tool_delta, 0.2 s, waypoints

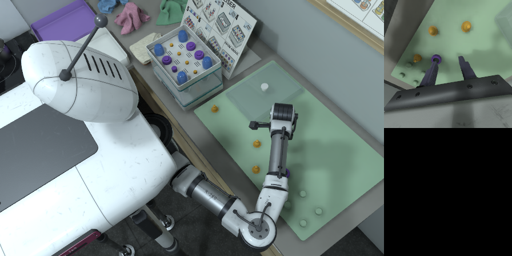R 164 1129 550, 0 100 0, 1 0 100, 51. Base. Camera 1261, -11 86 50, 99 12 0

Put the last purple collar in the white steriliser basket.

R478464531500500500500 B500500500
